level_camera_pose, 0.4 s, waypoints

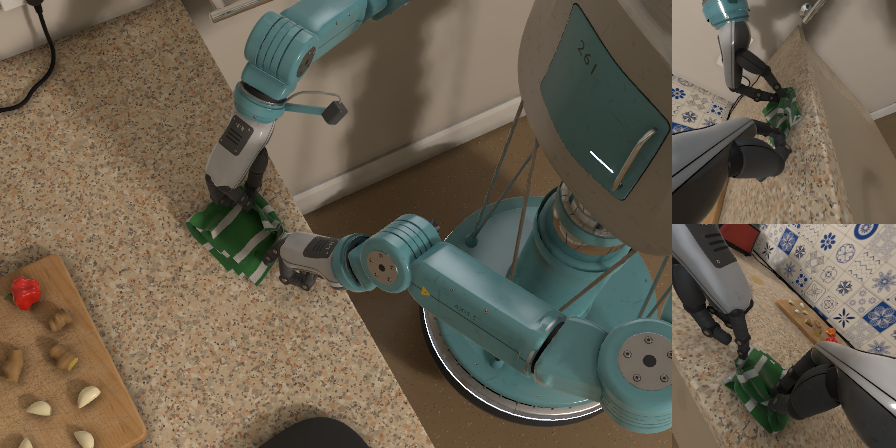R -68 1162 604, 8 99 -7, -69 0 -72, 0, tips 15 37 125, 22 49 125, 5 47 125. L 12 1179 484, -11 98 -18, 85 0 -53, 0, tips 33 -78 94, 29 -110 122, 5 -40 64. Camera 2094, 4 90 44, 100 -4 0
R483791401508599493431500428000t500500500i500500500m500500500 L503795371489598482585500447000t500500500i500500500m500500500

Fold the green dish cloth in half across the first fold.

R484791400508599493431500427000t501515495i499493497m500496498 L504796369i499501499
